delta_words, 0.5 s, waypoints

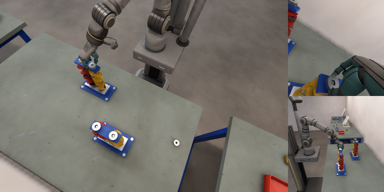R -198 489 371, 0 100 0, -83 0 -56, 12, tips 5 22 104, 16 55 106, 5 38 52. Base. Camera 1502, 7 90 42, 100 -8 0

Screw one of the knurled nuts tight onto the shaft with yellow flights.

R left 2 up 1 away 4 cw 5 close 12t518525491i500478491m500500500 B500500500
